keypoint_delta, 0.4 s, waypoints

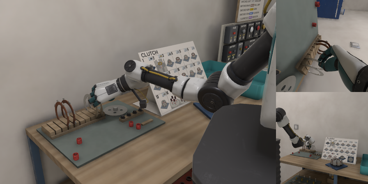R -173 413 918, -56 57 59, -73 0 -69, 0, tips 15 42 124, 24 53 125, 6 54 125, -10 40 62, -21 40 56. Base. Camera 512, 0 37 93, 100 1 0

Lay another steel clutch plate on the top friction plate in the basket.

R539454459500501499500501499t503523490i497489496m499488494r500501495l500500497 B500499500
